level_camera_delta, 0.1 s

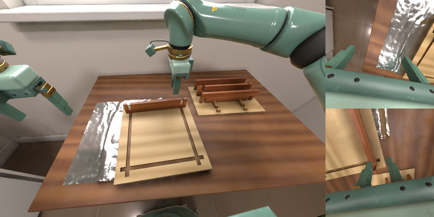R 47 268 329, -1 100 0, -11 0 99, 34. L -318 229 176, 0 100 0, 99 0 14, 110. Base. Head -10 50. Camera 375, 0 77 64, 100 0 0

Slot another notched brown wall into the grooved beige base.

R550502519500501499500 L500500500500500500500 B500500500 E501500
